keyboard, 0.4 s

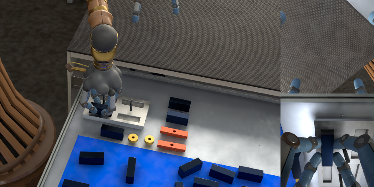R -38 1100 1121, 0 100 0, 83 0 56, 31, tips 0 -26 178, 25 3 177, 3 24 177, -24 -3 177. L 94 871 1424, 0 100 0, -33 0 -94, 195, tips 0 110 179, 110 0 179, 0 -110 179, -110 0 179. Camera 1147, 6 68 74, 100 -8 0

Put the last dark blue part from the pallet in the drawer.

R> r3 x15 thumb 0 2 -1 index -2 -5 -1 middle -4 -2 -1 ring 1 4 -1
